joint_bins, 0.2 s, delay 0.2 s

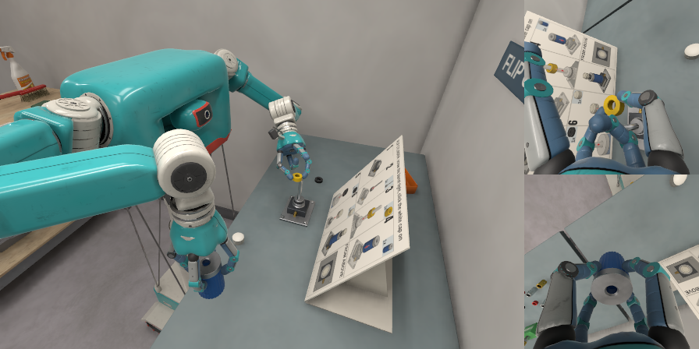R joints 76 84 -66 117 -80 88 -151, 399 -345 1081, 1 0 -100, 93 37 1, 44, tips 0 -28 123, 28 0 123, 0 30 123, -29 0 123. L joints 38 38 -42 130 -141 67 -63, 423 47 1028, 51 -63 -59, -77 -64 1, 23, tips 0 19 123, 98 0 106, 0 -17 124, 17 0 79. Torso joints 505. Base. Camera 611 -556 1481, -36 73 -58, 90 44 0

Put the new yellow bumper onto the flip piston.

128 128 128 128 128 128 128 59 128 128 128 128 128 128 128 128 128 128 128 128 122 131 128 127 126 123 126 16 128 128 128 128 128 128 128 128 128 128 128 128 128 128 128 128
